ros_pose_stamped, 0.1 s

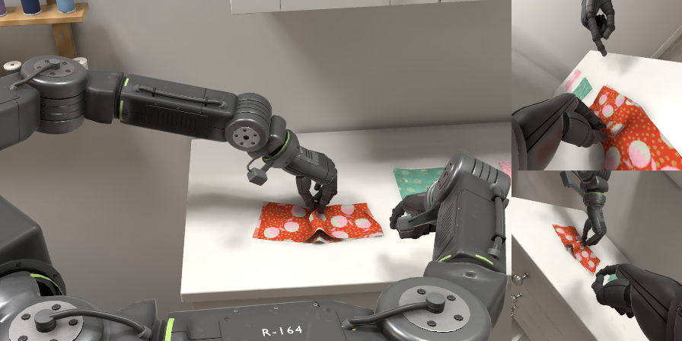R 621 -224 916, 0 0 -100, 57 82 0, 0, tips 27 66 79, 24 93 102, 5 34 54, -8 32 49, -18 32 45. L 648 -25 871, 10 0 -100, -68 73 -7, 0, tips 12 -32 105, 18 -42 106, 3 -41 106, -11 -39 102, -23 -40 92. Camera -63 -586 1606, 57 57 -59, 68 -73 -4
right_pose: {position: {x: 0.6212, y: -0.2239, z: 0.9159}, orientation: {x: -0.296, y: -0.955, z: 0.000, w: 0.002}}
right_gripper: {position: 0.0000}
right_thumb: {thumb_x: 0.0274, thumb_y: 0.0656, thumb_z: 0.0793}
right_index: {index_x: 0.0243, index_y: 0.0926, index_z: 0.1019}
right_middle: {middle_x: 0.0047, middle_y: 0.0339, middle_z: 0.0539}
right_ring: {ring_x: -0.0082, ring_y: 0.0317, ring_z: 0.0495}
right_little: {little_x: -0.0184, little_y: 0.0318, little_z: 0.0455}
left_pose: {position: {x: 0.6478, y: -0.0245, z: 0.8712}, orientation: {x: -0.364, y: 0.930, z: -0.018, w: 0.046}}
left_gripper: {position: 0.0000}
left_thumb: {thumb_x: 0.0124, thumb_y: -0.0317, thumb_z: 0.1054}
left_index: {index_x: 0.0184, index_y: -0.0424, index_z: 0.1056}
left_middle: {middle_x: 0.0032, middle_y: -0.0408, middle_z: 0.1062}
left_ring: {ring_x: -0.0106, ring_y: -0.0385, ring_z: 0.1023}
left_little: {little_x: -0.0234, little_y: -0.0400, little_z: 0.0920}

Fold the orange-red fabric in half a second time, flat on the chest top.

right_pose: {position: {x: 0.6211, y: -0.2239, z: 0.9160}, orientation: {x: -0.296, y: -0.955, z: 0.000, w: 0.002}}
right_thumb: {thumb_x: 0.0276, thumb_y: 0.0658, thumb_z: 0.0799}
right_middle: {middle_x: 0.0047, middle_y: 0.0334, middle_z: 0.0538}
right_ring: {ring_x: -0.0082, ring_y: 0.0317, ring_z: 0.0493}
right_little: {little_x: -0.0182, little_y: 0.0310, little_z: 0.0461}
left_pose: {position: {x: 0.6471, y: -0.0249, z: 0.8723}, orientation: {x: -0.364, y: 0.930, z: -0.018, w: 0.046}}
left_gripper: {position: 0.0001}
left_thumb: {thumb_x: 0.0145, thumb_y: -0.0513, thumb_z: 0.0987}
left_index: {index_x: 0.0163, index_y: -0.0326, index_z: 0.1017}
left_middle: {middle_x: 0.0036, middle_y: -0.0355, middle_z: 0.1034}
left_ring: {ring_x: -0.0106, ring_y: -0.0384, ring_z: 0.1023}
left_little: {little_x: -0.0232, little_y: -0.0404, little_z: 0.0919}
